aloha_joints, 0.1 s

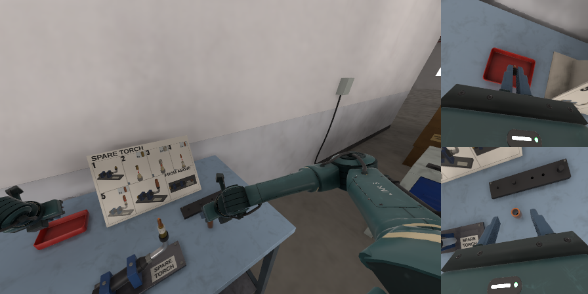R joints 79 50 -101 124 -143 66 81, 466 -149 112, 58 12 -81, 14 -99 -4, 65. L joints 75 48 -89 69 -126 47 51, 672 386 102, 62 14 -77, 24 -97 1, 8. Torso joints 456. Base. Camera 114 -35 572, 82 -34 -46, -39 -92 0
[1.302, 0.837, -1.549, 1.206, -2.201, 0.813, 0.886, 0.08, 1.384, 0.872, -1.767, 2.167, -2.493, 1.148, 1.412, 0.59, 0.456, 0.000, 0.000, 0.000]

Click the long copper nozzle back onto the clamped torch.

[1.303, 0.838, -1.549, 1.208, -2.202, 0.814, 0.888, 0.05, 1.409, 0.860, -1.815, 2.151, -2.509, 1.122, 1.370, 0.59, 0.456, 0.000, 0.000, 0.000]
